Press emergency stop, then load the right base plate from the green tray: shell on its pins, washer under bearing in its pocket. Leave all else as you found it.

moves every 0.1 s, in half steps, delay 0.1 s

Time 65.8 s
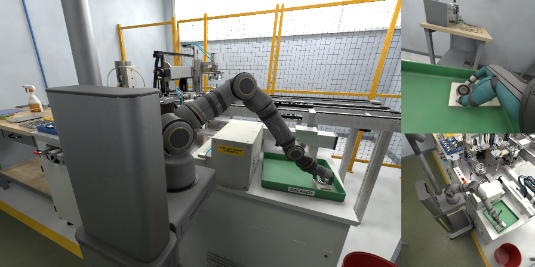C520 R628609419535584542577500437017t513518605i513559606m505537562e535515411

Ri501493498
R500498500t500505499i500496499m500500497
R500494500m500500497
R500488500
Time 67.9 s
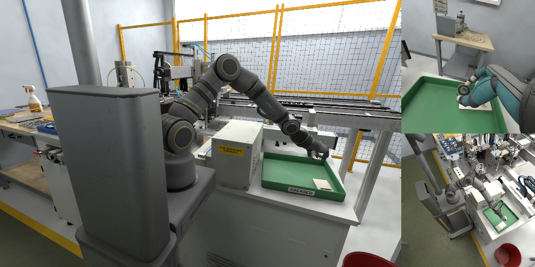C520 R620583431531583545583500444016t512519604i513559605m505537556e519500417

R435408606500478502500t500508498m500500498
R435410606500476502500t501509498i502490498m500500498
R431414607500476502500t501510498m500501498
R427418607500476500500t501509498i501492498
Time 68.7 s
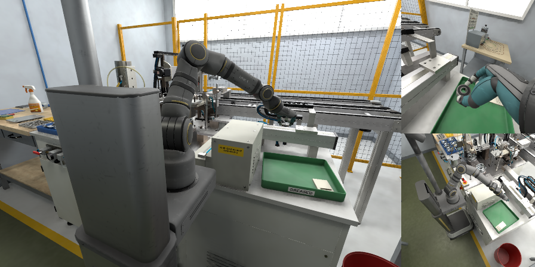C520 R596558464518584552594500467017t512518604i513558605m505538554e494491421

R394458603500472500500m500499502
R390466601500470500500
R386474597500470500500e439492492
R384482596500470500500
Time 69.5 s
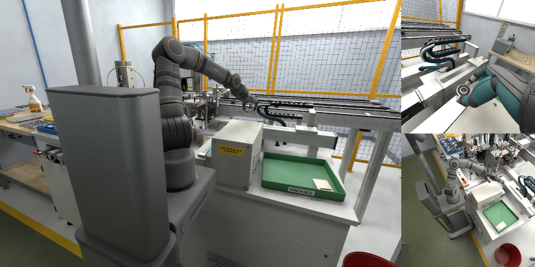C520 R560551493502584555600500498016t512519605i513558605m505537556e476489419

R369506580500470500500
R369508576500472500500
R366510573500472500500
R364512567500474500500
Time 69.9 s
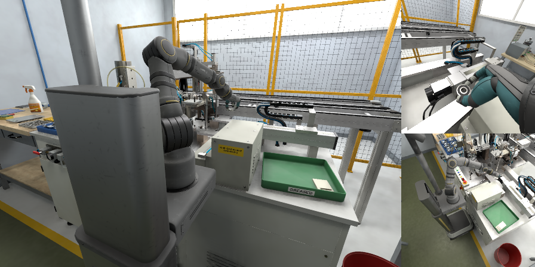C520 R540552505493584554599500513016t512519605i513558605m505537556e469489418

R362516561500474502500
R359520557500476502500
R359524551500478502500
R357526545500478500500
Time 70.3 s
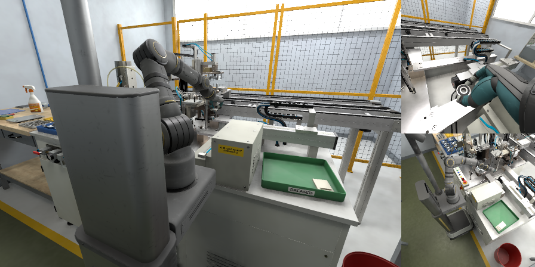C520 R518555515486584552597500525016t512519605i513558605m505537556e461492418

R356528541500478500500
R356528537502480500500
R360528535502480502500
R370528530500482502500
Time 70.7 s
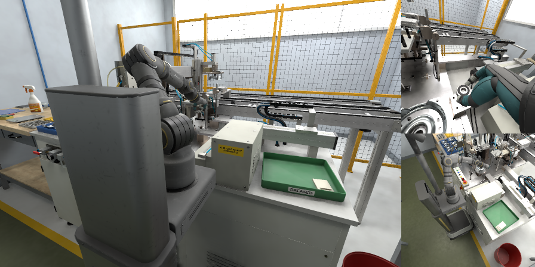C520 R495560521481584551593500536016t512519605i513558605m505537556e452496417

R389528525500484500500
R409530522500488500500
R435540516500492500500
R455548511500494502500
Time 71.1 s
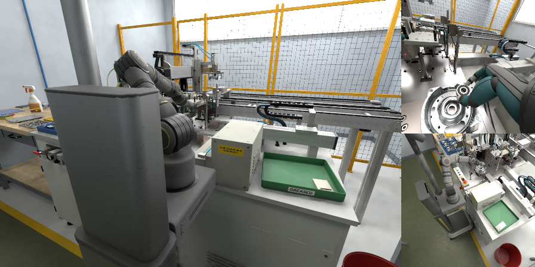C520 R479564524477584549591500543016t512519605i513558605m505537556e446500417

R474554506
R490550503
R498536500500498500500
hold
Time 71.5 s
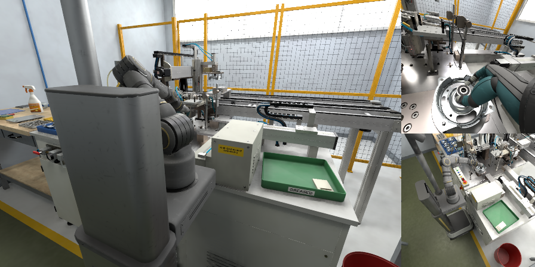C520 R475572525476584549590500544016t512519605i513558605m505537556e445503419

R502508500
hold
hold
hold
hold
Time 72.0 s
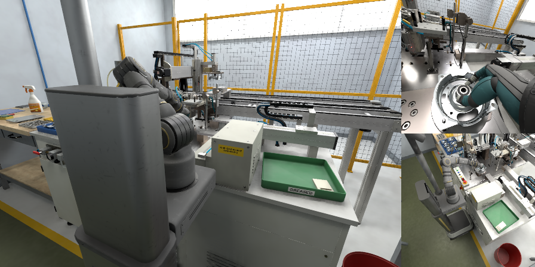C520 R475573525476584549590500544016t512519605i513558605m505537556e444504420

hold
R504498498
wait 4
R504504500
R506508500
R506510500
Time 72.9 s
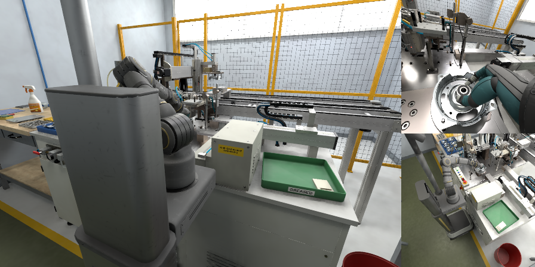C520 R476574525476584549590500544016t512519605i513558605m505537556e445503420

R506510500
R504508500
R502508500
hold
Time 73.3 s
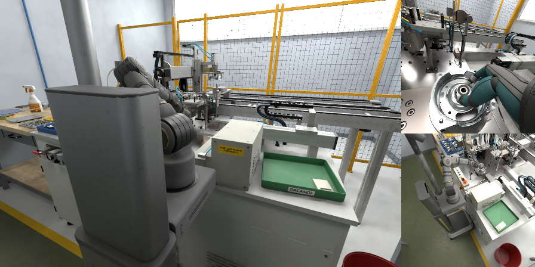C520 R476575525476584549590500544016t512519605i513558605m505537556e445504420

hold
hold
R502502500
hold
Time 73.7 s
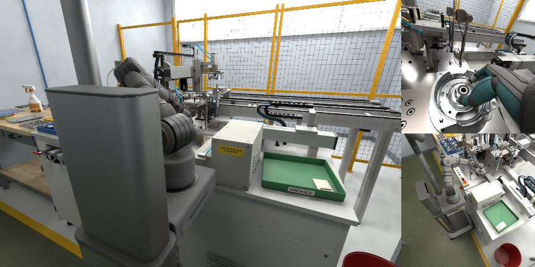C520 R476576525476584549590500544016t513519605i513558605m505537556e445504420

Rt501506499i501495499
Rt501507499i501494499m500501499
R502502502t501509498i501492498m500501498
Ri501491498
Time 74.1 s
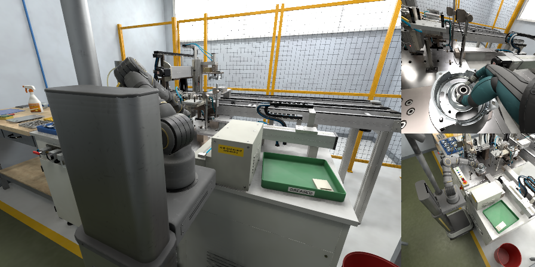C520 R476576525476584549590500544016t514519605i513558605m505537555e445504420

R502502502t500510498i501490498m500500498
hold
Rt500508498i501492498
Rt500503499i500497499m500500501
Rt500499500i500501500
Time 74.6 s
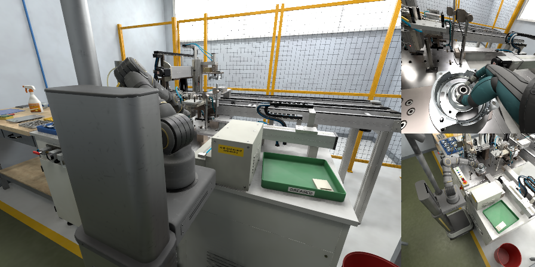C520 R476576525476584549590500544016t514519604i513558605m505537553e445504421

Rt500499500i500502500
Rt500498500i500503500
Rt500498500i500504500
Rt499494500i500508500m500500501
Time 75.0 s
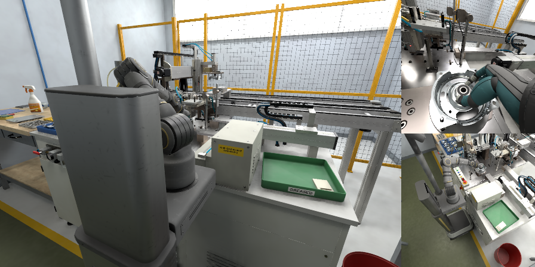C520 R476576525476584549590500544018t514517604i513559605m505537554e445504421

Rt499494500i500509500m500499504
Rt498494500i499508500m500499506
Rt498495500i499506500m500500505
R502498500i500501500m500500504
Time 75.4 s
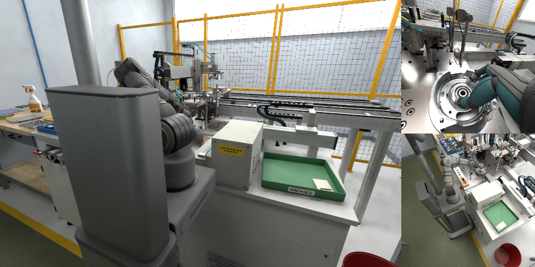C520 R476576525476584549590500544027t514513604i513568605m505536559e445504421

R502482500t497496500i500498500
R500460498t499501500
R493430490t500502500m500500501
R485412483t501503500
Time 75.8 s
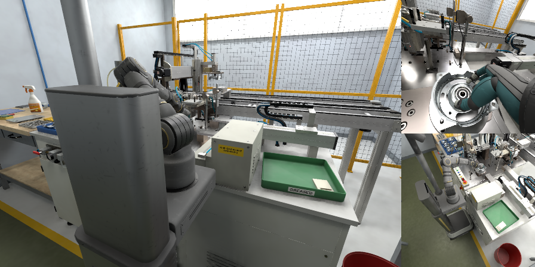C520 R476573525476584549590500544029t512510604i513567605m505536562e445503419

R487426485502500500500e506470462
R493454488e516472475
Re527474490
Re534474498
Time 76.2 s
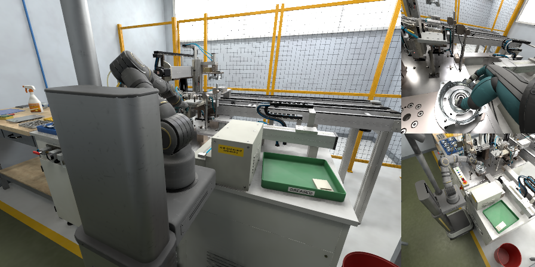C520 R474563523476584549590500544027t512512604i513567605m505536562e446498414

Re536476502
R489486489500498500500t500494500i500505500
R464464462502496500500t500489500i500511500
R438446438504494498500t500484500i500516500e495466418
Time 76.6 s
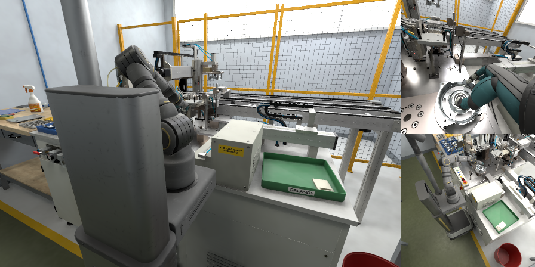C520 R473561522476584549589499545031t512510604i512570605m505536562e450494412

R423442421506492498500t500483499i500517499e490468398
R425448421506492498500t500487499e490476400
R438460432e493484416
R455472451502496500500e498488440
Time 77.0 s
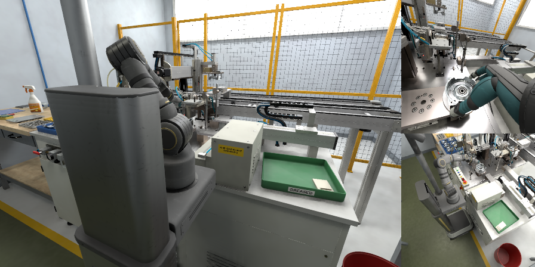C520 R462553511475582551587497548059t512491604i512589604m505536562e449490397

R474484472e502492466
R489492487
hold
hold
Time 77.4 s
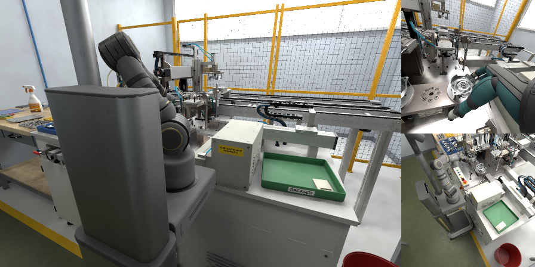C520 R457550506474582551587496549060t512490603i512589604m505536562e449489393

hold
hold
hold
hold
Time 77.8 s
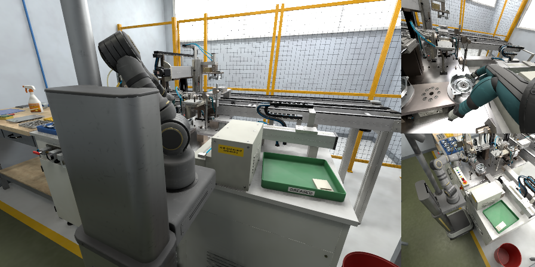C520 R457550506474582551587496549060t512489603i512589604m505536562e449489393

hold
hold
hold
hold
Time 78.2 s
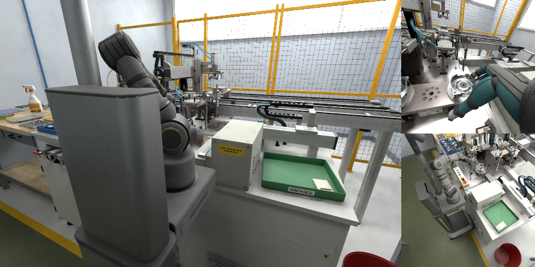C520 R457550506474582551587496549060t512489603i512589604m505536562e449489393

done
